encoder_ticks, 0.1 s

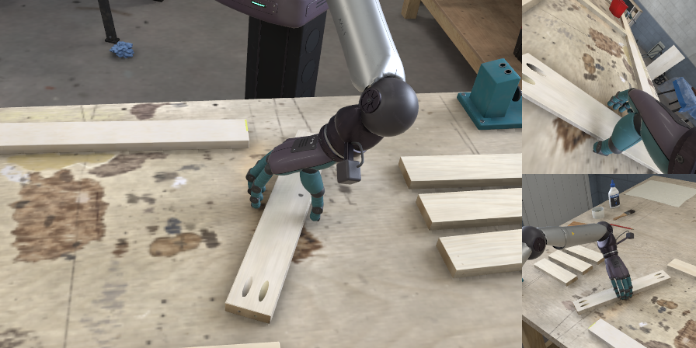R joints -55 74 -8 36 -23 90 125, 525 424 903, 0 0 -100, 35 -94 0, 78, tips 15 1 125, 21 94 126, 4 94 125, -12 95 122, -27 95 107. Torso joints 725. Camera 1087 746 1545, -62 -41 -67, -60 80 6
1427,2895,1952,2462,1783,3068,3472,78,15,1,125,21,94,126,4,94,125,-12,95,122,-27,95,107,725

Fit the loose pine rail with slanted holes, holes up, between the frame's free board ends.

1427,2902,1952,2460,1784,3063,3475,68,15,12,126,21,89,127,4,91,125,-12,94,122,-27,95,107,725
